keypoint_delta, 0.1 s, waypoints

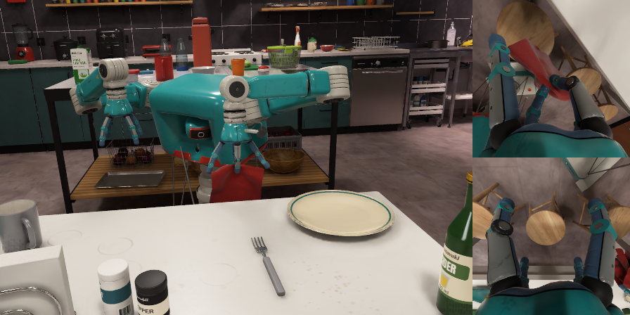R -375 324 1242, 0 100 0, 78 0 -62, 126, tips 0 -73 123, 72 0 123, 0 72 123, -72 0 123. L -9 364 1032, 1 100 -8, 10 -8 -99, 0, tips 0 6 123, 83 0 119, 0 -6 122, -75 0 122. Camera 426, -1 31 95, 100 3 0

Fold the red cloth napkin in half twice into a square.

R499500500501501500501500500 L499500501500499497500500497t500468471i502500498m500540456r499500500
